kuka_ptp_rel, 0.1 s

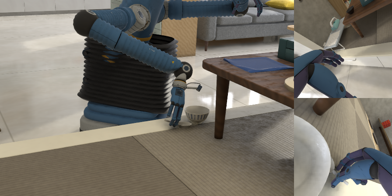R joints 63 99 -57 117 50 -84 98, 512 -752 20, -25 -7 -97, 30 -95 -1, 26, tips 15 21 145, 24 62 142, 6 62 142, -9 31 70. L joints 121 22 -59 114 63 -115 76, 703 -27 427, 0 0 -100, -100 0 0, 116, tips 15 27 139, 23 -111 142, 6 -111 142, -10 -112 137. Torso joints 9. Camera 992 -2520 749, -31 90 -32, 94 33 2

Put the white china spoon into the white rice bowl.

R: GRIP(21.7)
R: SET_thumb({thumb_x -0.1, thumb_y 2.4, thumb_z 0.3})
R: SET_index({index_x 0.0, index_y -4.1, index_z 0.0})
R: SET_middle({middle_x 0.0, middle_y -2.4, middle_z -0.1})
